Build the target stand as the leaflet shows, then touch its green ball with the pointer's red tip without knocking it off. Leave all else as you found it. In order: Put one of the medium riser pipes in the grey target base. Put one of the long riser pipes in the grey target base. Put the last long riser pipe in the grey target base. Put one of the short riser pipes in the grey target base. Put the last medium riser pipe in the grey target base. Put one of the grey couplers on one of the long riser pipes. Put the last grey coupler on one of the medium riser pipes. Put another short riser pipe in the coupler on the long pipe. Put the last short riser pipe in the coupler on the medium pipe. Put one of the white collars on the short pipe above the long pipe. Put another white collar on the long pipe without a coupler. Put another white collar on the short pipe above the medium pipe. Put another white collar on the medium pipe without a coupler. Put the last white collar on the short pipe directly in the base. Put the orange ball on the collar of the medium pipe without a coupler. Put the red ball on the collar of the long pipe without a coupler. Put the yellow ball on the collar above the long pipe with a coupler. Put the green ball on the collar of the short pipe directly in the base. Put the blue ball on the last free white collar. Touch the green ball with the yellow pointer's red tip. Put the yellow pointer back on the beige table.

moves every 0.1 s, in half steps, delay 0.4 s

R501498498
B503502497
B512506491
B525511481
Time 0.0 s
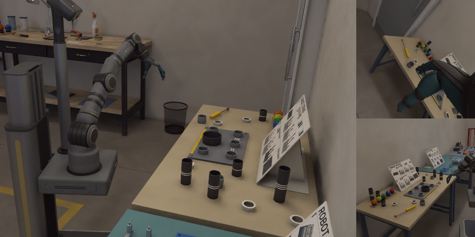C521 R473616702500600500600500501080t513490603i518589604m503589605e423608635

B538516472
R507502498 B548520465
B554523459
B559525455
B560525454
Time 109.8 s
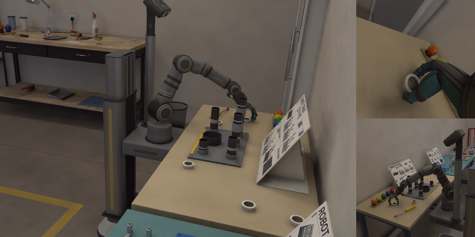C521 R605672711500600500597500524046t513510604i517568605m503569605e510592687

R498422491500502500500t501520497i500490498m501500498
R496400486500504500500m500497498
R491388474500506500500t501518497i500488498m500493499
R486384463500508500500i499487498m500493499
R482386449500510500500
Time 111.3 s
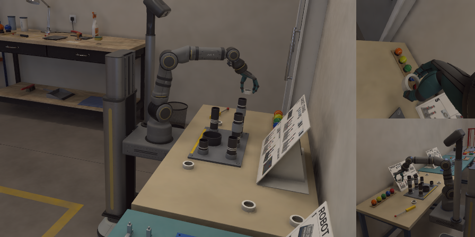C521 R594620682501600500600499507040t513512604i518565605m503565605e491586673

R465478398500518500500
R474504426500514500500
R486524456500510500500
R495524482
hold
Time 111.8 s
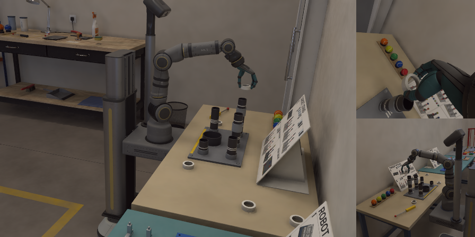C521 R586610658500600501600500494040t513512604i518565605m503565605e485586668

hold
hold
R498514501502502499500
R495528503507502498500
R493536502
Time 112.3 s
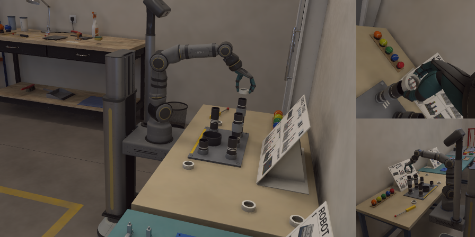C521 R584613652500600501599500490040t513512604i518565605m503565605e483586666

R496532501
R500528500
R501526498
R501524498
R501524498
R502516501
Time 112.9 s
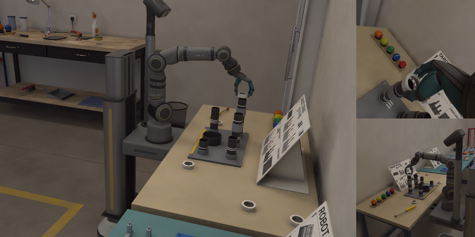C521 R583619653501600503599499489040t513512604i518565605m503565605e480586665

hold
hold
R501504498
hold
Rt501513498i500491499m501495499
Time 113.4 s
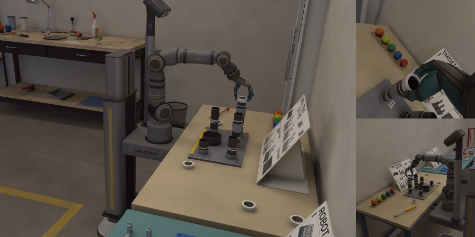C521 R583624653502600503599499489040t513512604i518565605m503565605e479586665

Rt500504500i500497500m500498500
R500502500t500499500i500501500m500501500
Rt500499500
Rt500499500i500502500m500502500
R502500499t500498500i500502500m500503500
Rt500495500i500506500m500507500
Rt500490500i500510500m500511500
R500496500500498500500t500492500m500509500
R500482508500496500500
R502470521500494500500
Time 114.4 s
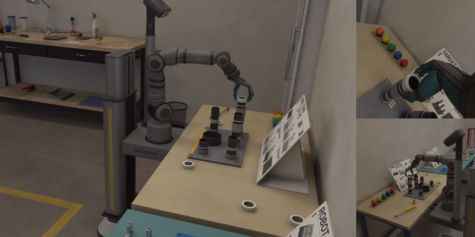C521 R583624653501600503599499489046t513509605i518568605m503568605e479586665

R503472555500490500500
R505484589500486500500
R504500616500484500500m501500500
R505508624500484500500
R505514626500486500500
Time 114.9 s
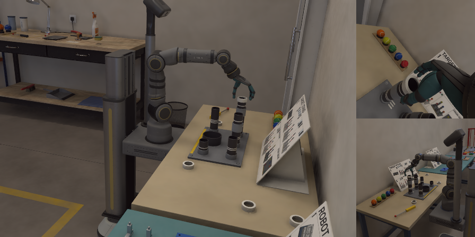C521 R583621654501600503600499491064t513501605i518578605m503578605e480586665

R505516626499486502500
R505520626499486502500
R505522626500486500500
R505524624500486500500
R505526624500486500500
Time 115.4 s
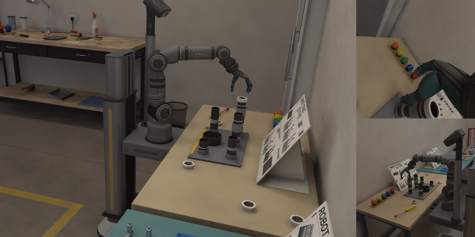C521 R584620679501600503600499502065t513500605i518578605m504578605e480586667

R505528624500488500500
R505530624501488498500
R504532622501488498500
R504534622500486500500
R504536622500486500500
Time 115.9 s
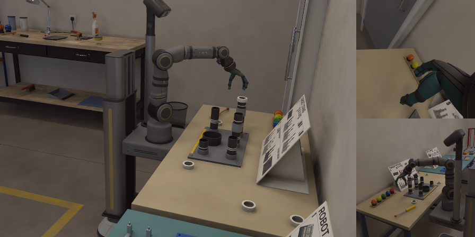C521 R585626711500600502599500514065t513500605i518578605m504578605e488586674

R504538622500486500500
R505542620500488500500
R505546618500488500500e541528568
R506552614500486500500
R505556612501486498500
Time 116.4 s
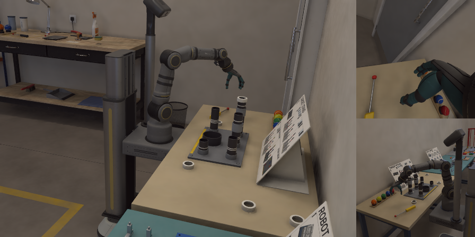C521 R585633737500600501597500523065t513500605i518578605m504578605e496587683

R504564601501486498500
R503568588501486498500
R503566561500488500500
R502558536502492501500
R500536515
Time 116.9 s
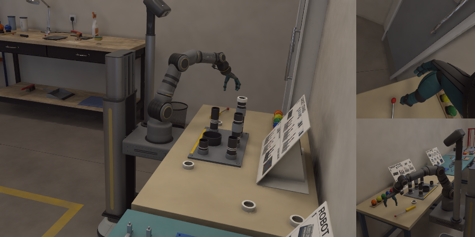C521 R586644764499600500595501533065t513500605i518578605m504578605e506594698

R501516504502498499500
R501502498
hold
hold
B500499500
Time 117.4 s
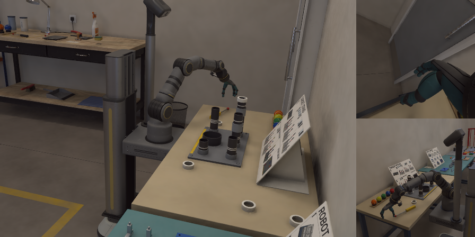C521 R587658778499600500592501540065t513500605i518578605m504578605e511601707

B500494500
B500485500
B500474500
B500463500
B500453500
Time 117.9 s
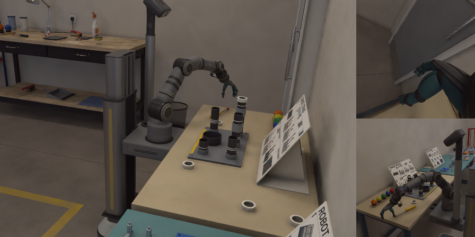C521 R587659778500600500592500540065t513500605i518578605m504578605e511601707

B501445499
B501439499
B501434500
B500431500
B500430500
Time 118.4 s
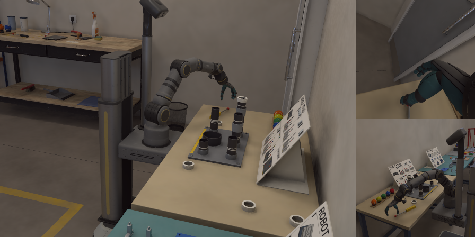C521 R582659763500600500592500540065t513500605i518578605m504578605e507601692

B500431500
B500433500
B500438499
B501444499
B501452500
